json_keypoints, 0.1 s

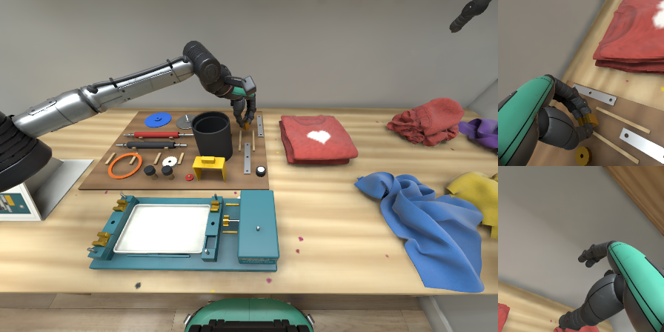R 571 -326 353, 50 -9 -86, 85 -14 50, 86, tips 15 -4 125, 24 97 126, 6 97 126, -10 40 66, -21 39 59. L 648 14 69, 4 -2 -100, -80 60 -4, 10, tips 16 -33 124, 24 -58 125, 6 -59 125, -10 -40 59, -21 -40 54. Base. Head 0 34. Camera 200 0 375, 65 0 -76, 0 -100 0
{"right": {"points": [511.6, -315.7, 456.3, 525.9, -318.3, 325.9, 616.3, -333.7, 379.3], "thumb": [15.3, -3.8, 124.6], "index": [23.9, 97.3, 125.6], "middle": [6.5, 97.4, 125.6], "ring": [-9.6, 40.1, 65.9], "little": [-21.5, 38.9, 59.2]}, "left": {"points": [643.2, 16.7, 188.5, 635.7, 23.3, 67.9, 660.0, 5.1, 69.2], "thumb": [15.5, -32.6, 124.3], "index": [24.0, -57.6, 125.3], "middle": [6.4, -58.6, 125.4], "ring": [-9.9, -39.8, 59.1], "little": [-21.3, -39.9, 53.7]}, "base": [0.0, 0.0, 0.000], "head": [0.001, 0.600]}

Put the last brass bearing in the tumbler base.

{"right": {"points": [511.7, -315.5, 456.1, 525.8, -318.1, 325.6, 616.5, -333.5, 379.2], "thumb": [15.3, -4.1, 124.9], "middle": [6.5, 97.2, 125.6], "ring": [-9.7, 40.4, 65.7], "little": [-20.7, 38.9, 58.6]}, "left": {"points": [643.6, 16.7, 197.0, 640.1, 20.1, 76.7, 656.1, 8.1, 77.5], "thumb": [16.5, -43.7, 121.2], "index": [22.8, -52.2, 123.6], "middle": [6.1, -53.2, 123.3], "ring": [-9.6, -40.0, 57.7], "little": [-21.4, -40.9, 51.7]}, "base": [0.2, 0.0, 0.000]}
